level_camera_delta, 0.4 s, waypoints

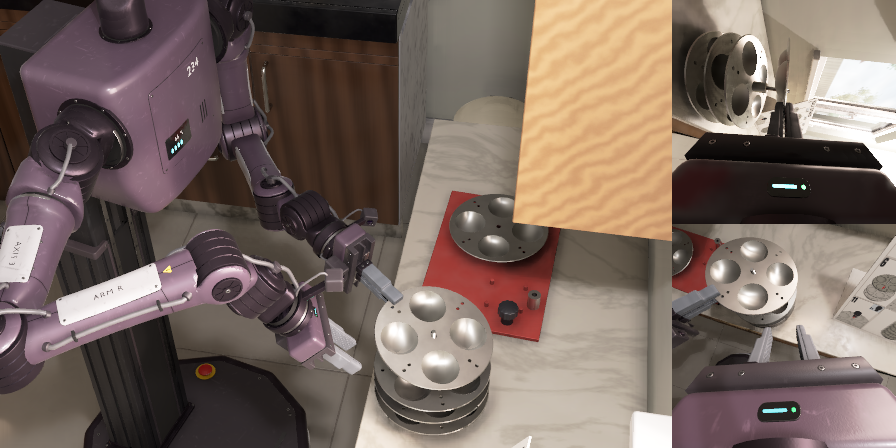R -30 1172 961, 58 81 10, 17 0 -99, 34. L 40 1212 1104, 66 21 -72, 14 -98 -15, 2. Base. Camera 1387, -3 69 72, 100 4 0

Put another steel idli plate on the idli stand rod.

L499510500500500500498 B500500500
